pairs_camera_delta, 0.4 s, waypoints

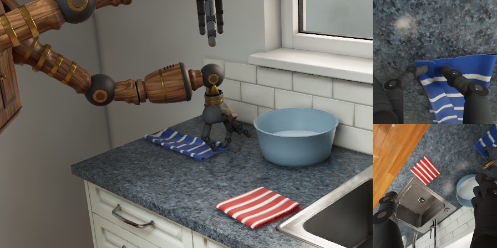R 62 -221 1412, 8 94 34, 3 -34 94, 126, tips 0 -75 145, 23 74 147, 0 74 147, -23 74 147. L 105 68 1864, 12 93 35, -85 28 -45, 21, tips 0 19 144, 23 -102 129, 0 -19 146, -23 -100 131. Camera 718, -8 -94 -34

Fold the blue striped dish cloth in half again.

R: position x=+1 y=+0 z=+0 | L: position x=+1 y=+3 z=+1 grip=-21 thumb thumb_x=+0 thumb_y=-20 thumb_z=-8 index index_x=+0 index_y=+6 index_z=+5 middle middle_x=+0 middle_y=+30 middle_z=-14 ring ring_x=+0 ring_y=+5 ring_z=+4
